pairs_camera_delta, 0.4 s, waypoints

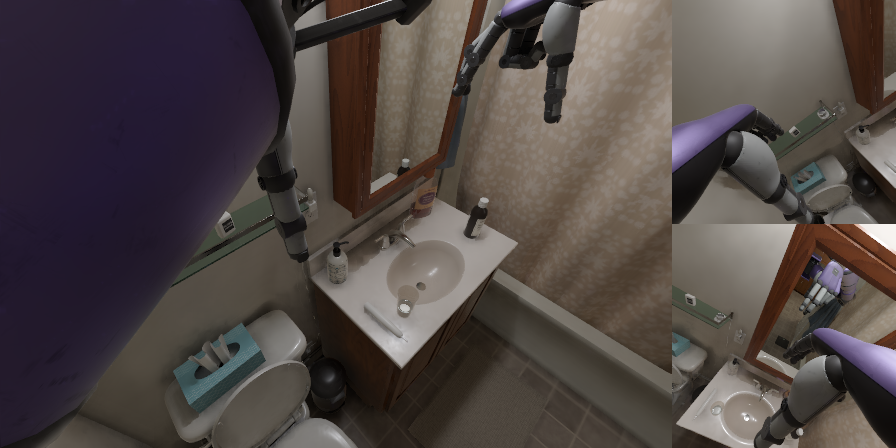R 355 -267 637, -5 78 63, -62 -52 59, 168, tips 26 -19 216, 41 182 218, 11 183 219, -17 70 116, -37 68 105. L -116 -25 437, 2 72 70, 66 51 -55, 168, tips 26 18 216, 37 -182 218, 7 -183 219, -22 -184 213, -49 -181 180. Camera 1003, -2 -71 -70

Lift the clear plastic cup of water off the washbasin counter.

R: position x=-55 y=+68 z=-4 rotation rx=-18.5 ry=-0.2 rz=+16.7 thumb thumb_x=+0 thumb_y=+0 thumb_z=+0 index index_x=+0 index_y=+0 index_z=+0 middle middle_x=-1 middle_y=+0 middle_z=+0 ring ring_x=+0 ring_y=+0 ring_z=+0 little little_x=+1 little_y=+0 little_z=+0 | L: position x=+0 y=+0 z=+0
